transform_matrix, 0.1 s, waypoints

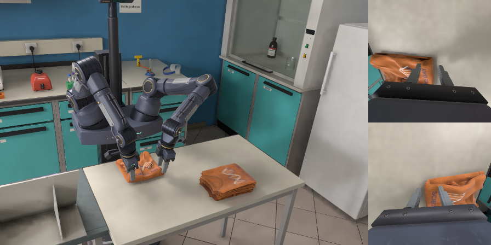R 459 -75 50, -14 12 -98, -99 -2 14, 44. L 457 81 50, -14 -12 -98, 99 -2 -13, 45. Base. Camera 1613 -455 898, -79 44 -43, 46 89 6
right matrix: 0.001 -0.990 -0.141 0.459 -0.992 -0.019 0.121 -0.075 -0.123 0.139 -0.983 0.050; gripper: 0.044
left matrix: 0.003 0.991 -0.136 0.457 0.993 -0.019 -0.117 0.081 -0.118 -0.134 -0.984 0.050; gripper: 0.045
base: 0.000 0.000 0.000

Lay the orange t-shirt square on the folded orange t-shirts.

right matrix: -0.003 -0.990 -0.138 0.460 -0.993 -0.014 0.121 -0.075 -0.121 0.137 -0.983 0.022
left matrix: 0.002 0.991 -0.132 0.458 0.992 -0.018 -0.125 0.080 -0.126 -0.131 -0.983 0.023
